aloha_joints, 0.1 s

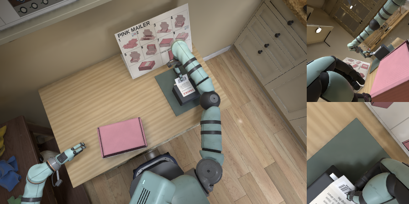R joints 91 55 -62 43 149 -150 69, 558 -370 967, -81 -1 -59, 59 0 -81, 0, tips 12 32 104, 16 40 105, 4 41 104. L joints 24 97 -14 114 -29 54 86, 438 243 1014, 15 -55 -82, -21 79 -57, 17, tips 13 -25 105, 18 -54 105, 4 -54 105. Torso joints 183. Base. Camera 262 -54 1940, 24 -12 -96, -45 -89 0
[0.421, 1.696, -0.242, 1.994, -0.506, 0.936, 1.504, 0.21, 0.013, -0.025, 0.105, 0.018, -0.054, 0.105, 0.004, -0.054, 0.105, 1.587, 0.969, -1.081, 0.757, 2.601, -2.616, 1.199, 0.00, 0.012, 0.032, 0.104, 0.016, 0.040, 0.105, 0.004, 0.041, 0.104, 0.183, 0.000, 0.000, 0.000]

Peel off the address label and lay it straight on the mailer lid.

[0.420, 1.697, -0.241, 1.995, -0.505, 0.934, 1.504, 0.21, 0.013, -0.024, 0.105, 0.018, -0.055, 0.106, 0.004, -0.054, 0.105, 1.587, 0.997, -1.084, 0.801, 2.619, -2.610, 1.215, 0.00, 0.014, 0.051, 0.097, 0.016, 0.029, 0.100, 0.004, 0.037, 0.102, 0.183, 0.000, 0.000, 0.000]
